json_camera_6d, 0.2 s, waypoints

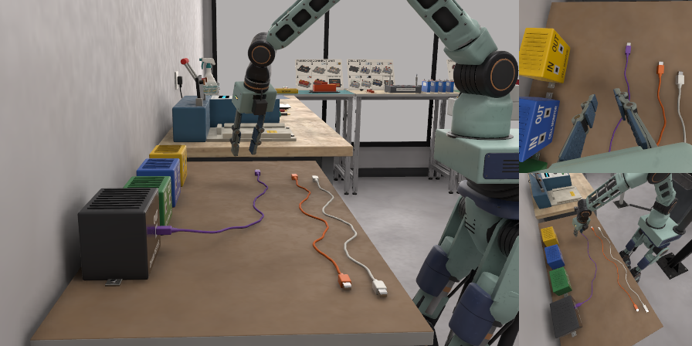R -40 -71 1467, -17 80 58, 91 -9 40, 40. Base. Camera 1244, 0 -97 -23
{"arm": {"position": [-0.040, -0.071, 1.467], "rotation": [-0.368, -0.599, 0.711, 0.913, -0.090, 0.397], "gripper": 0.040}, "base": [0.000, 0.000, 0.000]}

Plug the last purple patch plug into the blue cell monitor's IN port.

{"arm": {"position": [-0.031, -0.081, 1.517], "rotation": [-0.265, -0.610, 0.747, 0.956, -0.067, 0.285], "gripper": 0.040}, "base": [0.000, 0.000, 0.000]}
